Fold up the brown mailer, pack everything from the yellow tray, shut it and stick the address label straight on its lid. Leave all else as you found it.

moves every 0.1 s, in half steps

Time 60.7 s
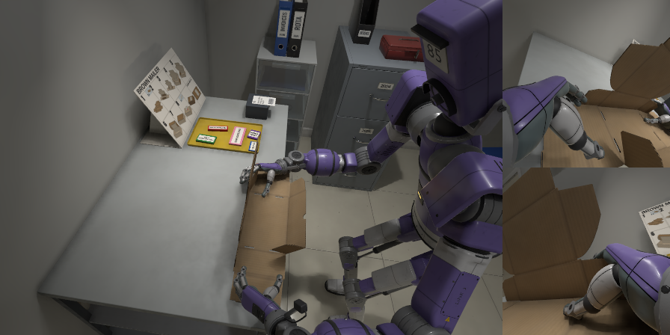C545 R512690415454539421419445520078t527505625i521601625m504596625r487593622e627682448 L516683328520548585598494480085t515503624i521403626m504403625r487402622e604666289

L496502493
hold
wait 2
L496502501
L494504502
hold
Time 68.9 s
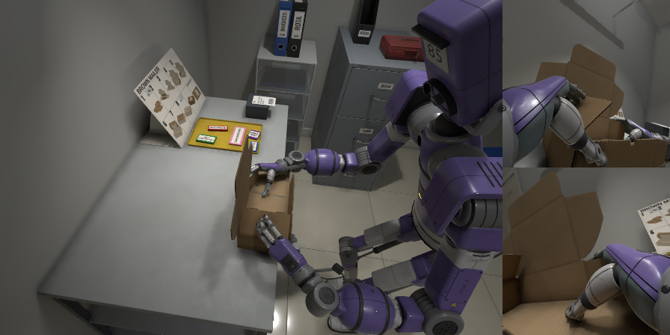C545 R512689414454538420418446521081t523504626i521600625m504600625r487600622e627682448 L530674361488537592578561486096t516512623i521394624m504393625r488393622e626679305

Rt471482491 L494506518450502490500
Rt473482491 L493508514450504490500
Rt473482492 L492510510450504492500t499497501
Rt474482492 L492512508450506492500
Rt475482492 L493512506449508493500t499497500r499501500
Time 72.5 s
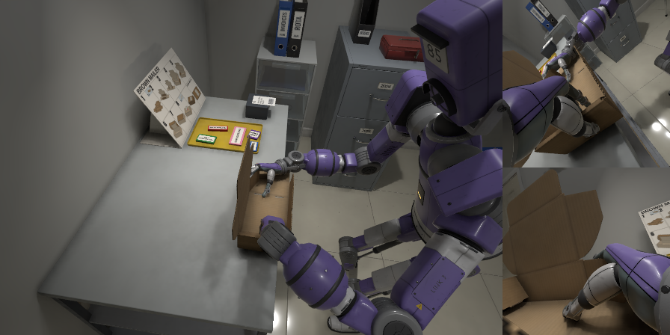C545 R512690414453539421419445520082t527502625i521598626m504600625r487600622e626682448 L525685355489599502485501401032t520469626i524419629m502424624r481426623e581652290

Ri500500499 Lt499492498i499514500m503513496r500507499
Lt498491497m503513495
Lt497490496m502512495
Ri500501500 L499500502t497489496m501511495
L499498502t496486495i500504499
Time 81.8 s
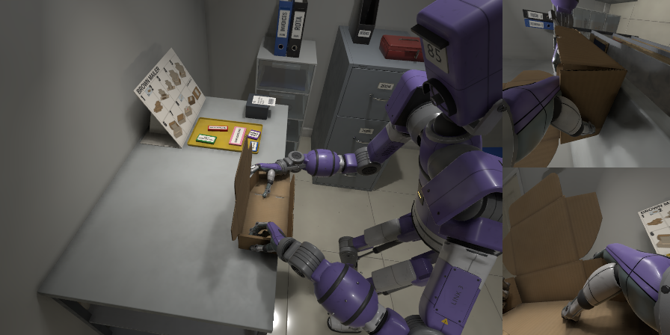C545 R512690414453539420419445521084t528501625i521600625m504600625r487600622e626682447 L513689356426567510486499401017t514467626i522432628m504437623r487442617e600659283

L497492495
hold
hold
Ri500498500
hold
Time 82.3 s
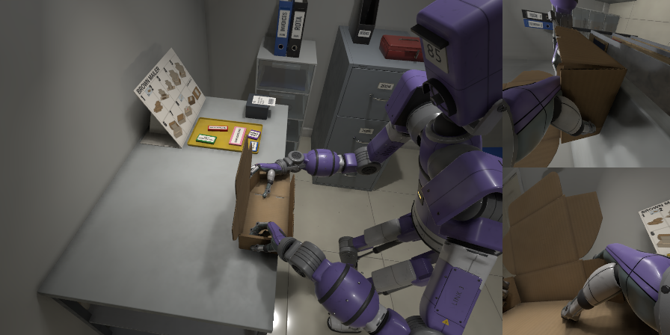C545 R512690414454539420419445521084t529501625i521599626m504600625r487600622e626682448 L513689356426566510486499401016t515466626i522432628m504437623r487442617e600659283

Ri500499499
hold
Ri501500499
Lt501488496i499514496m500497502r501493504
Lt502475491i498522493m500500501r501495504
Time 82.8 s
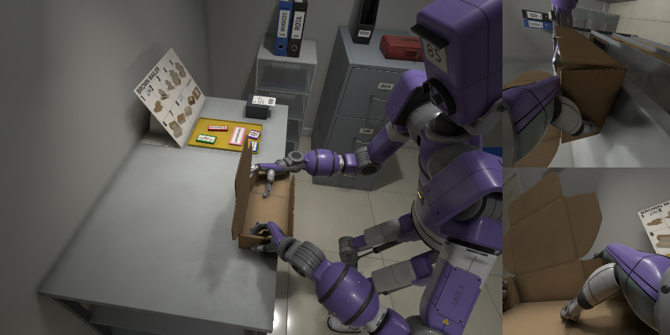C545 R512690415453539421419445521084t529500624i521599625m504600625r487600622e626682447 L513688356426566510486499401017t516466626i522433628m504436624r487440619e600659283

Ri500501500 Lt503463483i498527490m500504499r501498502
Lt503460480i498529489m500508497r500502500
Lt503461481r500503499
Ri500500501
Li496525490r500502500
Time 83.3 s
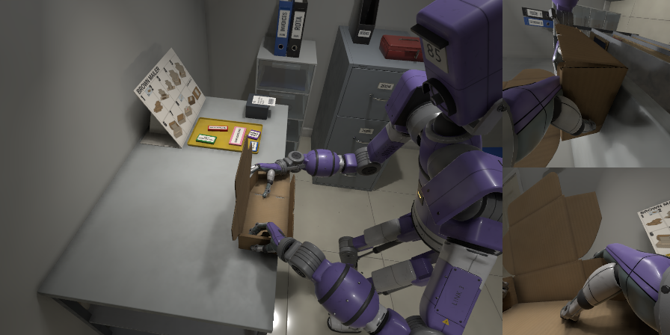C545 R512690415453539421419445521085t529500624i521601625m504600625r487600622e626682447 L512688355426566509487499401009t517463625i523438627m504439623r488440620e600659283

Ri500499501
hold
Ri499498500 Lt502463481i503522492r500503499
hold
hold
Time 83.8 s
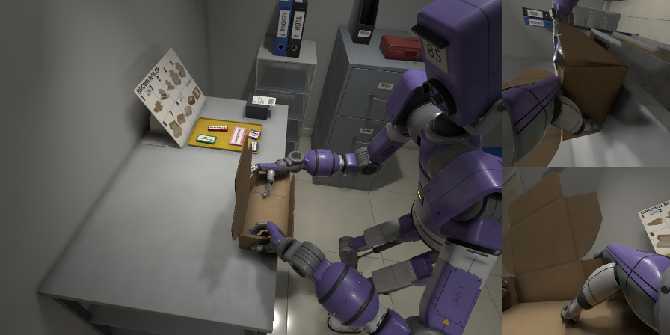C545 R512690414453539421419445521084t529500625i521599625m504600625r487600622e626682447 L512688355425566509487499401008t518463625i522439627m504440623r488441620e600659283

Ri500499500 Lt499463481i499521491
L502502501
L502504501t497463481i497519492
L501508502
L501514502e505508505
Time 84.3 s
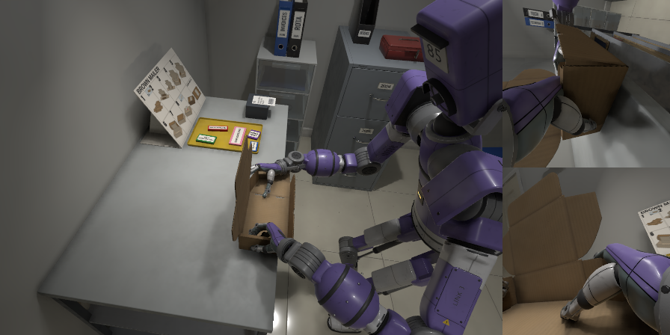C545 R512690414453539421419445521084t529500624i521599625m504600625r487600622e626682447 L512688355426566510487500401007t518462625i521441626m504441622r488441620e601659282

Ri501500500 L501520502
L501526504
L499534504
L499540504t503463481i499521491m500501500
Ri500501500 L499542504
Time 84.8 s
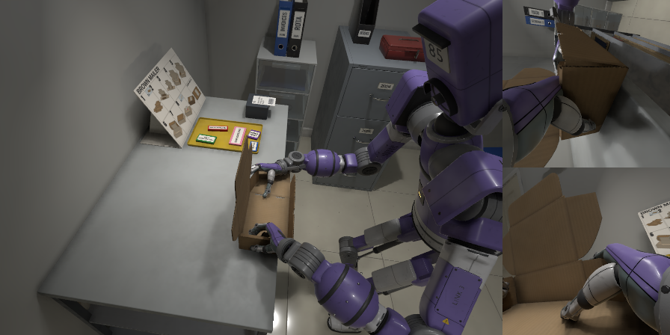C545 R512690414453539421420444521085t529500624i521599625m504600625r487600622e626682447 L512689355426567510488500401006t517463625i525442626m504441622r488442620e601660283

hold
hold
hold
Ri499499501 L499534502t501480493i494511496r500501500
L499526502t500499500i499500500m500499500r500499500
L499518504t500501500i501499500
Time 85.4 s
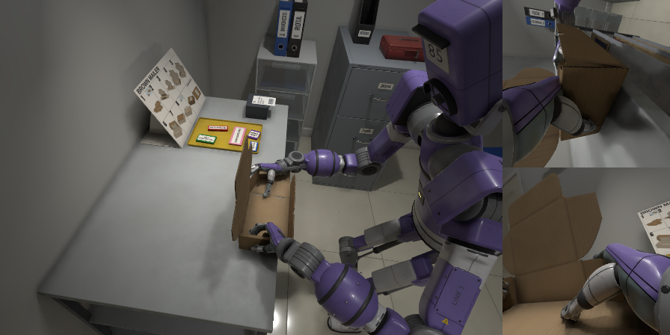C545 R512690414453539421419445521085t529500625i521601626m504600625r487600622e626682447 L512689356427568510487501401009t516465626i527441626m504440622r488441620e600660284

L499510504t501501500i502498500m500498500r500498500
Ri500498500 L497502503t501501499m500497500r500497500
L497494503t500501499i500497499m500496500r500496500
Lt499509499i498493500m500489502r500490501
L499498502t498515498i497488500m500484503r500488501
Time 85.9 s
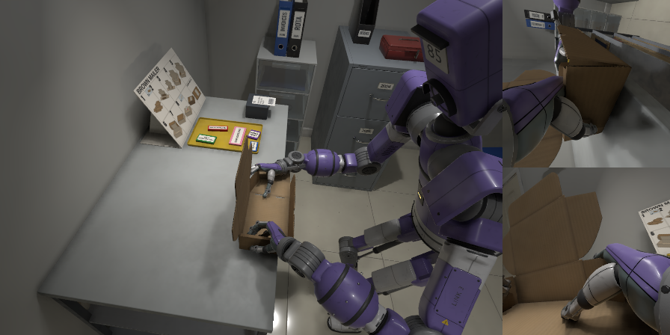C545 R512690414454539420419445521084t529500625i521599626m504600625r487600622e626682448 L512688356426566511486500401023t516471625i527435626m504432623r488433621e600659283

L499502502t498512499i495490500m500488502r500489501
Lt499505500m500495501r500495501
Li496498500m500501500r500500501
Li498500500m500503500r500501500
Lt500499500m500503500
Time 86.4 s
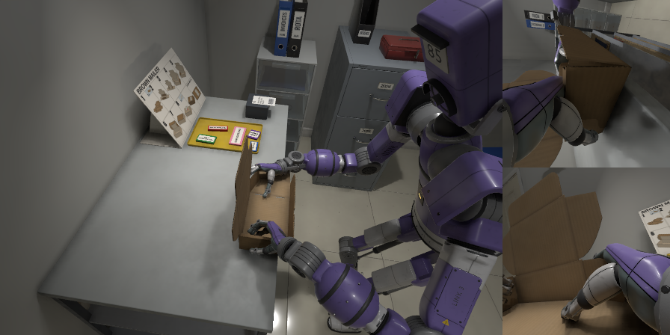C545 R512690414454539420419445521084t529500624i521599626m504600625r487600622e626682448 L512687356425566511486500401038t515479625i521427625m504425625r488427622e600659283

Ri501501499 L498506501m500503501
hold
Lm500501500
L497502503
hold
Ri500500501 Lt500505500i500495500m500495500r500495500
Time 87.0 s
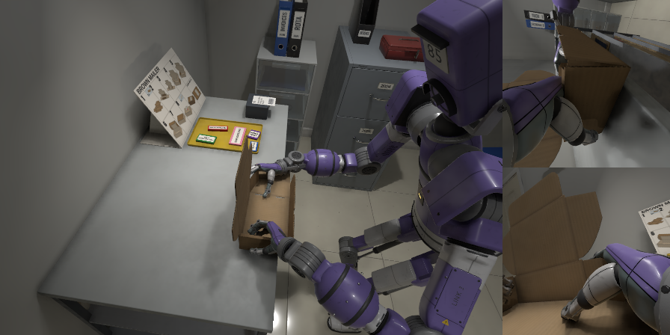C545 R512690414454539420419445520085t529500624i521600625m504600625r487600622e626682448 L512688356425566511486500401036t515479625i521428625m504428625r488427621e600660283

Lt500510500i500489500m500489500r500489500
Lt500512500i500488500m500488500r500488500
Ri500498500
hold
Ri499498500
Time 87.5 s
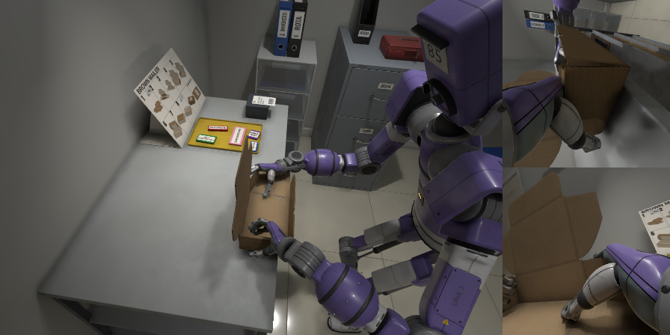C545 R512690414454539420419445520084t529500624i521599625m504600625r487600622e626682448 L512688356425566511486500401061t515491625i522415625m504415625r487414621e600660283

L498502501
hold
L504490501499500488500
L515468500495500464500
Ri500500501 L522450498492500446500
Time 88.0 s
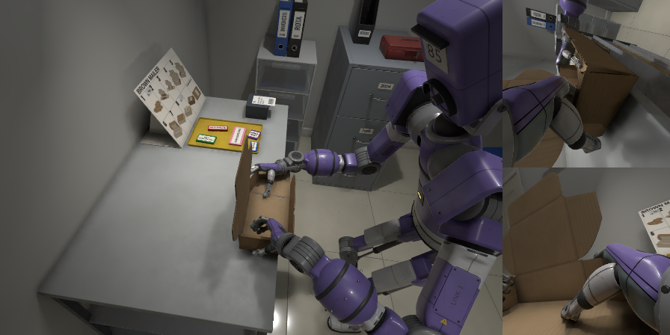C545 R512690414453539420419445521084t529500624i521599625m504600625r487600622e626682448 L515684356437577509486500401062t515492625i521415625m504415625r488414621e598658283

L526444497492500438500
L528448497492500438500
L528446497492500438500
Ri501499500 L520456513493498450500
L506474548498496469500
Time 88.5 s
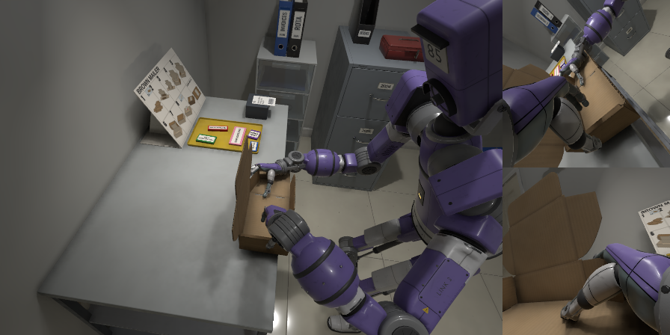C545 R512690414453539421419445521085t529500624i521599626m504600625r487600622e626682448 L524672357479598503487500401062t515492625i521415625m504415625r488414621e581649287

Ri501500499 L493492578502496491500
L483506593507496511500
L481534577506496517500
L487574545
L494598516502498506500
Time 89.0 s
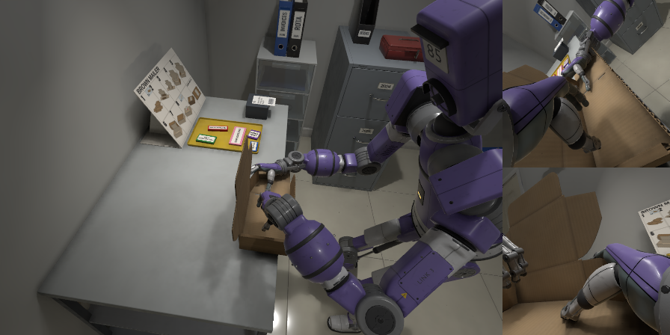C545 R512690414453539420419445521085t529500624i522600625m504600625r487600622e626682448 L521681374474596506490503401062t515492625i521415625m504415625r488414621e576655298

Ri499500500 L495592503
L494576502
L494560502
L496542501
L498530499t501499500
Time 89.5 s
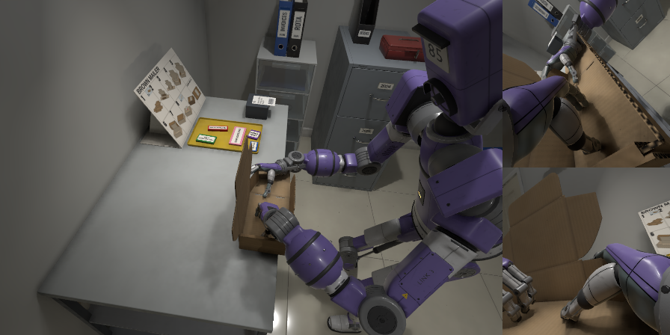C545 R512690414453539421419445521085t529500624i521600625m504600625r487600622e626682447 L520693375472596506490503401063t514494624i521416625m504415625r488414621e581660299

Ri500500501
Lt502497500i500499500
Lt503497500
Ri500498500
Lt504496501
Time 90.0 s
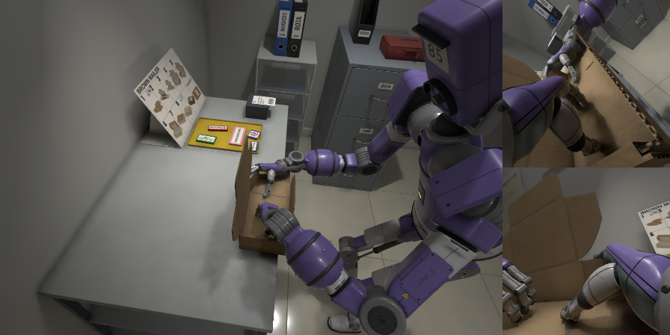C545 R512690414453539421419445521085t529500624i521600626m504600625r487600622e626682447 L520693375472596506490503401064t513493624i521415625m504415625r488414621e581660299

R503520505502494485500 L495528497
R502512516499488463500i501499500 Lt504496501
R498502525498486451500e473450621 Lt505496501
R495494530494486446500i501500500e461440611 Li501500501
R495490528494486446500t489493497i500501500 Lt505495501
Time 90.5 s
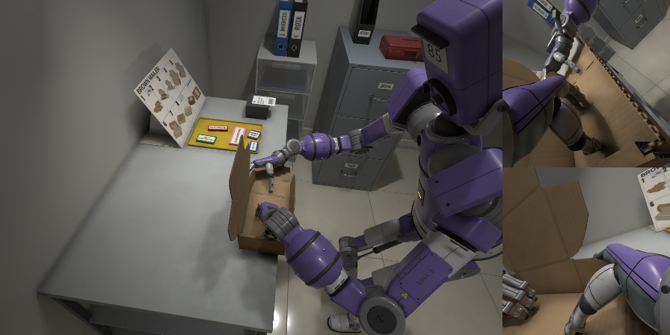C545 R513690419477547415403479514096t515484620i522599626m504600625r487600622e622674468 L520693375472596506490503401063t514493624i521415625m504415625r488414621e581660299

R492484527494486446500t496502501 Li500499501
R494484526494488444500t500508504
R495484528494488444500t502510504 Lt505494501
R499484529494488444500t499508503
R504484524492486446500t501504501
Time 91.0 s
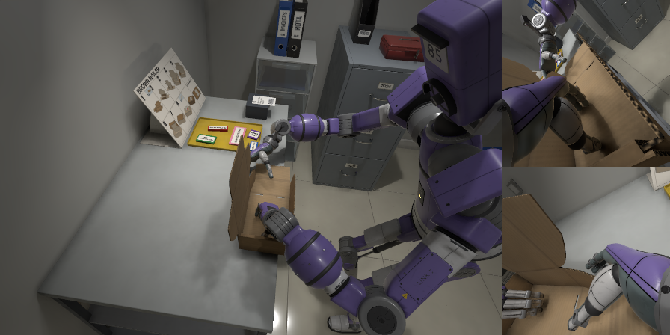C545 R515685425510544411404528503091t513493624i521599626m504600625r487600622e609662478 L520693375472596506490503401063t514493625i521415626m504415625r488414621e581660299

R522488513496490460500
R547496496 Lt503496500
R560502478502500499500 Lt501494500i500503500m500502500
R559504466503504510500 Lt501490500i500505500m500503500
R547508457504508522500 Lt501490500
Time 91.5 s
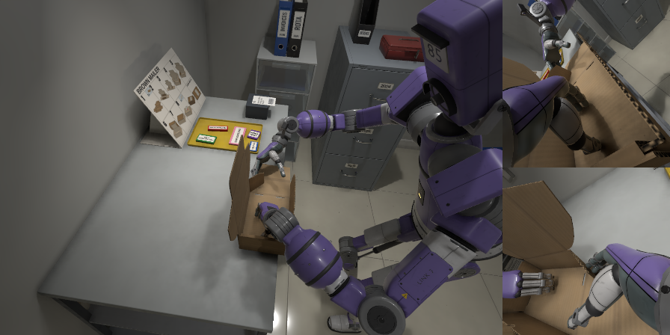C545 R528684422514544411406535502092t515494624i522602625m504600625r487600622e614660484 L520693375472596506490503401062t514493624i521415626m504417625r488414621e581660299

R536514449506512538500 Lt501491500i500504500m500501500
R517512452506512548500i499496501 Lt501493500i500503500m500499500
R495506458503512553500 Lt501495500i500502500
R481502451502510547500i500496501
R477502436501506535500 Lt502496500i500501500m500499500
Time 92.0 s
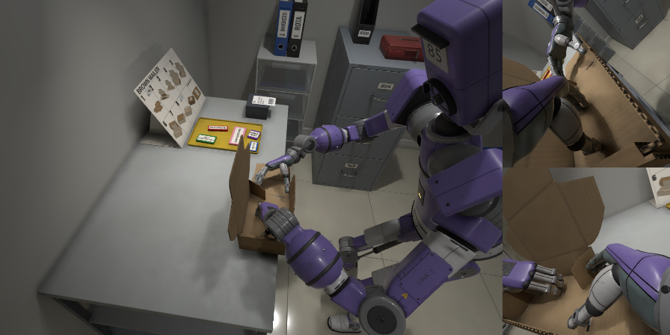C545 R528685410486548413401495513090t515494624i520598626m504600625r487600622e628668479 L520693375472596506490503401063t513494624i521415625m504416625r488414621e581660299

R485502473499502521500i501499500
R499504544501500510500i501501500 Lt502496500m500499500
R509508599502502506500i501502499 Lt502497501
R511510613i501503499
R515510606499500504500
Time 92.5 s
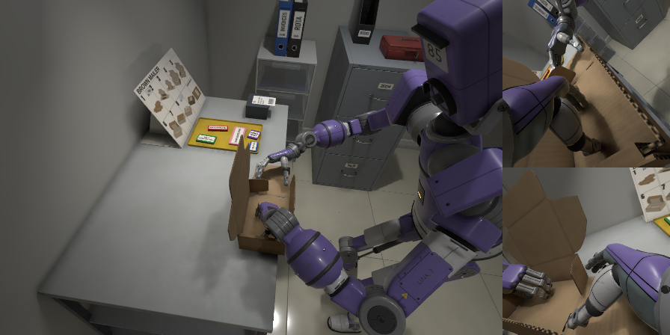C545 R530686425481547414402486514090t515494624i521599625m504600625r487600622e632663485 L520693375472596506490503401063t513494624i520415625m504415625r488414621e581660299

R525508597i500501500 Lt502497501
R549506562 Li501500500
R577506517501500502500
R565508471
R528510441
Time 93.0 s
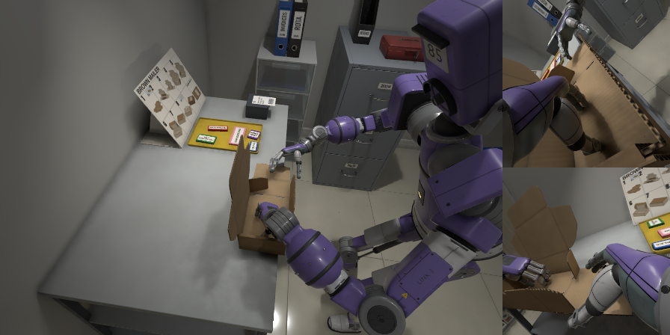C545 R544688432480547414402484514091t515494624i521599625m504600625r487600622e648660488 L520693375472596505491503400063t514494624i521415625m504415625r488414621e581660299

R479506443
R445502471
R427502488
R422504487
R435504471
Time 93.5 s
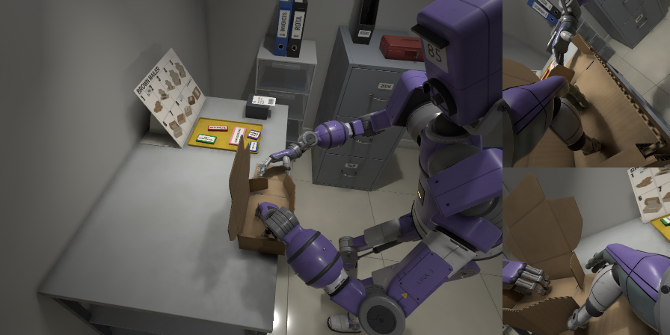C545 R530688424480546413402484514092t515492624i521599625m504600625r487600622e635663485 L520693375472596505491503400063t514494624i521415625m504415625r488414621e581660299

R448502450499500498500e440506484
R470498431501500496500e453504487
R489492418501500496500t501502501e471516475
R503488408500500494500e490538453
R507486401498500492500e497552431
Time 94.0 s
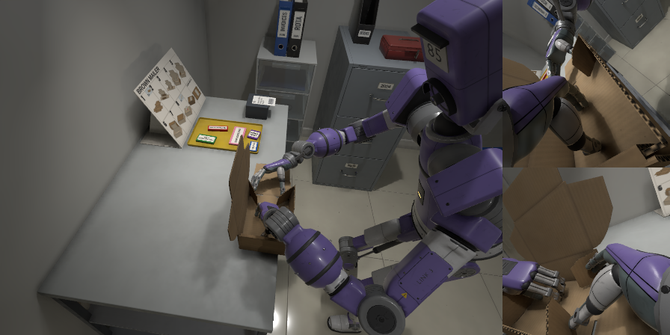C545 R526686405483547413402488513089t513495625i521599625m504600625r487600622e625668478 L520693375472596505491503400063t514494624i521415625m504415625r488414621e581660299

R503490425498502494500t503501500e500544436
R499494465t503499500e502520467
R502498514
R505494559
R506494587
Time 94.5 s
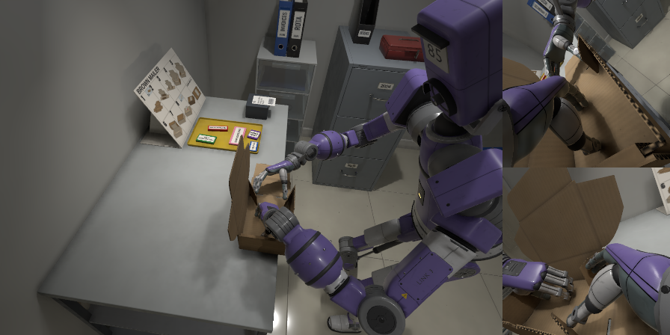C545 R527684406483547413402489514089t517495625i521599625m504600625r487600622e626671474 L520693375472596505491503400063t514493624i521415625m504415625r488414621e581660299

R507494591t500498499
R508496593i500501500
R508498593t499499499
R503500569
R500500533t499500500
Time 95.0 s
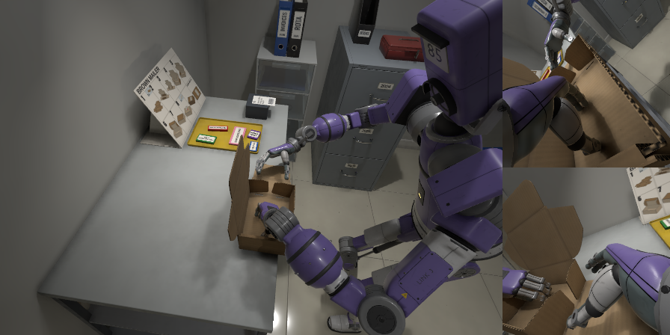C545 R530682427483547413402489514091t516494624i521600625m504600625r487600622e631657490 L520693375472596505491503400063t514494624i521415625m504415625r488414621e581660299

hold
R496502499
hold
R500502500498500499500t499503500i500498500m500497500r500499500
R533506508486510502500t499509500i500492500m500492500r500493500
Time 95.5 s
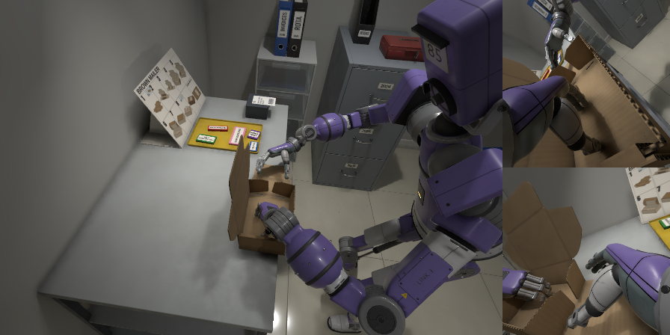C545 R530682427482545413402489514088t515495624i521598626m504598625r487599622e632657490 L520693375472596505491503400063t514494624i521415625m504415625r488414621e581660299

R571510519470520504500t500513500i500488500m500487500r500489500
R598516526459528502500t500512500i500489500m500488500r500489500
R606516528453532504500t500510500i500489500m500489500r500489500
R611518529454532506500t500509500i500496500m500498500
R613524531456532505500t500501500i500499500m500499500r500499500
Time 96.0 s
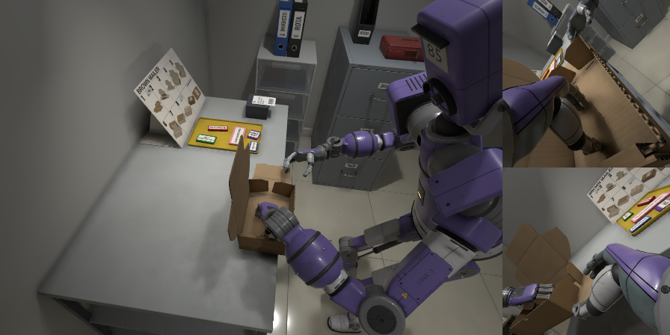C545 R556684434458511410409496542056t515512624i521583626m504584625r488583622e667668469 L520693375472596505491503400063t514494624i521415625m504415625r488414621e581660299

R592542522466524505500t500501500i500499500m500499500r500498500
R558572508482512503500t500511499i500492500m500495500e535516402
R516590500t500501500i500498500m500498500e486524446
R484588502t500505500i500497500m500498500e456532472
R458564505t500494500i500502500m500501500e444532492
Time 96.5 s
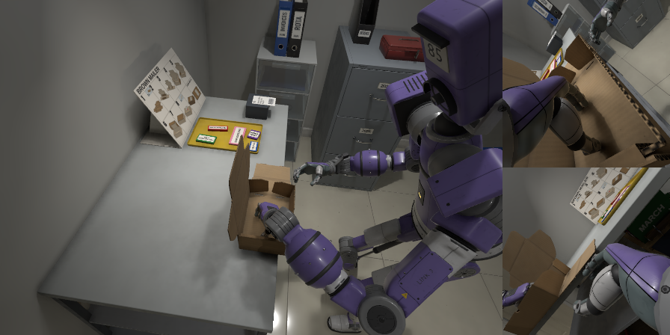C545 R564702436450500413413499550049t515516624i521580626m504581625r488582622e675674445 L520693375472596505491503400063t513494624i521415625m504415625r488414621e581660299

R439532505t500496500e443526511
R443486504507494504500
R464442505520484513500i500501500
R482420503535476522500
R487424497542470528500
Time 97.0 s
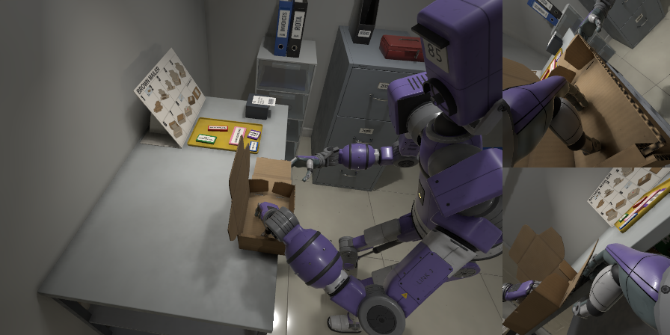C545 R556693437461510408409482537054t515512624i521581626m504582625r488581622e665676454 L520693375472596505491503400063t513494624i521415625m504415625r488414621e581660299

R483436492546466534500
R476446488546462536500
R471454483544464534500
R468454479544464534500i500502500e433486559
R468458473546464534500
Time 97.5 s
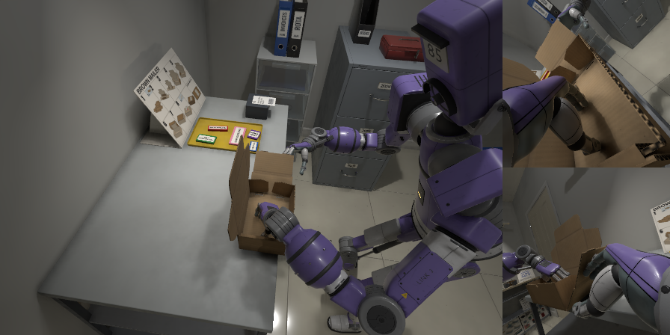C545 R550680433484540410415447492054t515512624i521580625m504582625r488582622e652674469 L520693375472596505491503400063t513494624i521415625m504415625r488414621e581660299

R467462469546464534500i501503500
R468466465545466532500
R465470461545466532500
R465472460546464534500
R464472458546464534500
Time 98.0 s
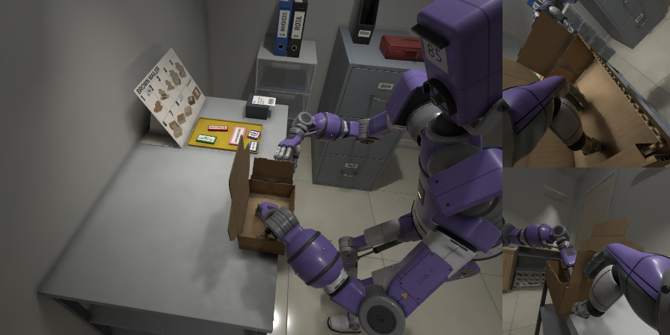C545 R543673424493571430444439443054t515512624i521581625m504582625r488582622e631668479 L520693375472596505491503400063t513494624i521415625m504415625r488414621e581660299

R468476457546464534500
R472482458544466534500
R472490456546464534500i500502499
R471500452547464531500
R471524452549472522500i499504500
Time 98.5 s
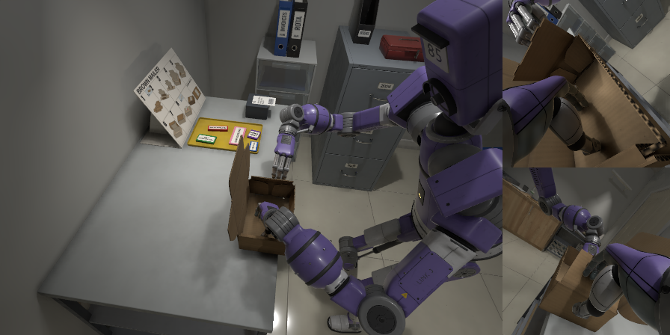C545 R536671413486592462483460410053t515512624i522579624m504582625r488582622e609661479 L520693375472596505491503400063t513494624i521415625m504415625r488414621e581660299

R471554454553484507500
R477570467555494496500i499505501 Lt502496500
R490564492550502493500
R498548507536504497500i500499500 Lt502497500
R498524509518502499500i500497500m500498501
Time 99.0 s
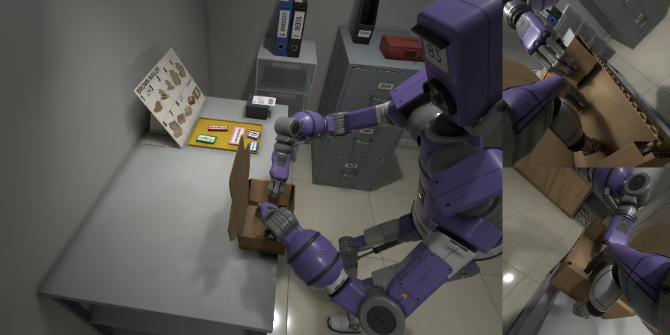C545 R533684410489599501486499401056t515512624i521584625m504583625r488582622e597658474 L520693375472596506491503400063t513493624i521415625m504415625r488414621e581660299

hold
Ri500497500
Ri500497500m500498500
R496504501501500502500t500503500i500499500m500499500r500497500
R487508499503500518500t500505500r500495500
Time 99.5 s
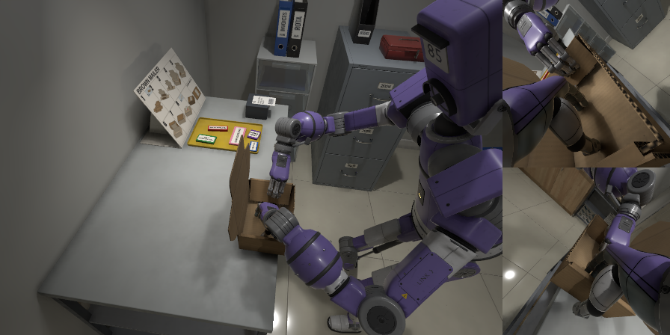C545 R533685411487599502486500401054t515513624i521583625m504582626r488580622e596657474 L520693375472596506491503400063t513494624i521415625m504415625r488414621e581660299

R479512499506500538500i501500500r500495500
R474514503507500550500t500501500i500499500
R472512505505500552500t500505499i500495500m500497499
R472512505505500552500
R472512503507500552500t500505499i500493500m500497499r500499500
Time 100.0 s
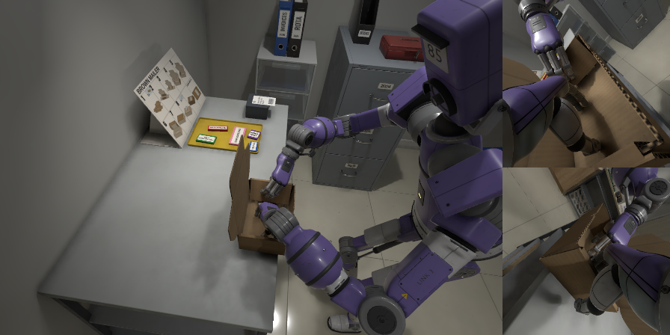C545 R526687411446584507486499401046t515520624i521582625m504579625r488577622e606662477 L520693375472596506491503401063t513494624i521415625m504415625r488414621e581660299

R471516501507500552500t500504500i500493500m500497500r500498500
R471518501507500550500r500497500
R482512503504500530500t500503500i500494500m500497500
R490506503503500512500t500505500i500493500m500497500r500497500
Rt500495501i500497500m500499501r500502500
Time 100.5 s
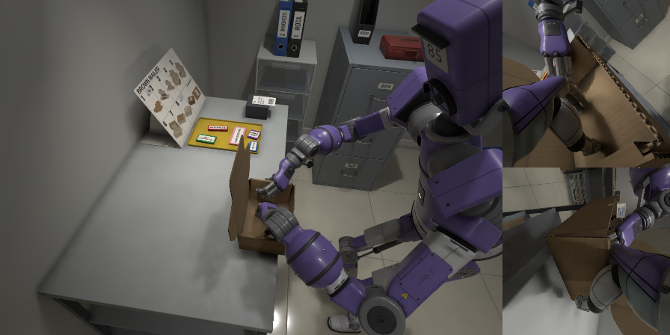C545 R521688411425565510487500401036t515525624i521577626m504575625r488573622e614666477 L520693375472596506491503400063t513494624i521415625m504415625r488414621e581660299

Ri500497500
Rt501503501i500497500m500495500r500496500
Rt501515501i500493501m499493502r498492501
Rm500487496r499487497
Rt501511499m500487495r500487496
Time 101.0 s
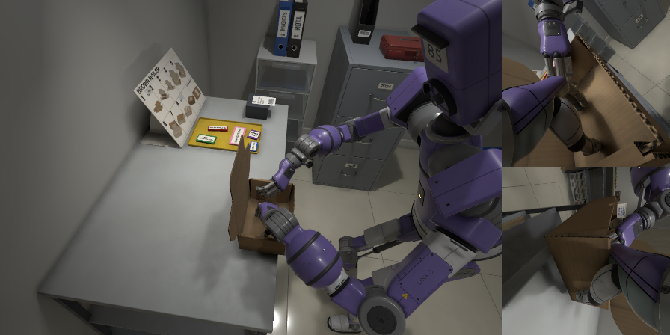C545 R521688411425565510487500401022t516533626i522573627m504568625r486564621e614666476 L520693375472596506491503400063t513493624i521415625m504415625r488414621e581660299

Rm500487495r502487495
Rt501507498i500497500m500487494r502488495
Rt501511497m501488494r502488494
Rt501515495m501488494r501488494
Rt501518494m502488493
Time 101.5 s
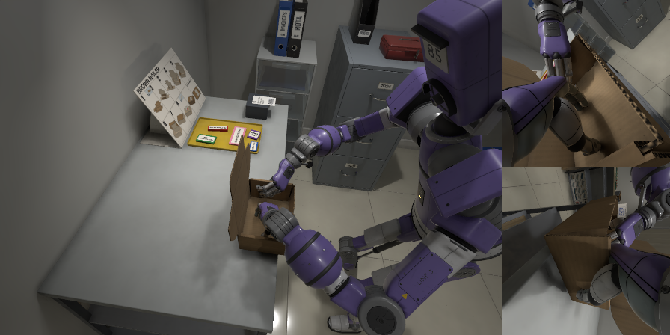C545 R520688411425565510487501401016t517535625i521569627m504561622r487558618e614666476 L520693375472596506490503401063t513493624i521415625m504415625r488414621e581660299

hold
Rt498504499
Rt497506499
Rt497509498
Rt499504499i500493499m499503502r501505503
R499502504498502501500t499503499i500489499m498507504r501507504
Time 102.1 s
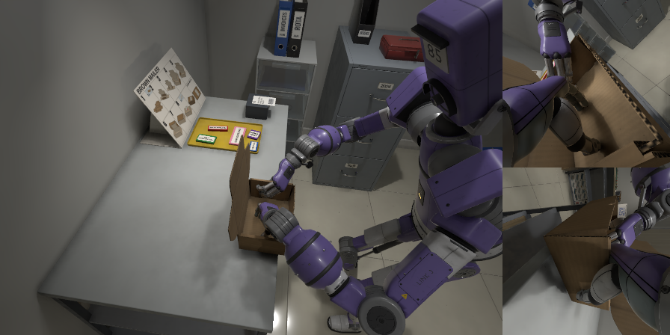C545 R520688411425565510487501401016t516533626i521568627m505561622r487557619e614666476 L520693375472596506490503401063t513493624i521414625m504415625r488414621e581660299

hold
Rt500507498i499495498m499502501r500502501
Rt502520493i499487495m500497499r500498499
Rt503531486i499481492m501493497r500496499
Rt504535483i499477491m501492497r500496499
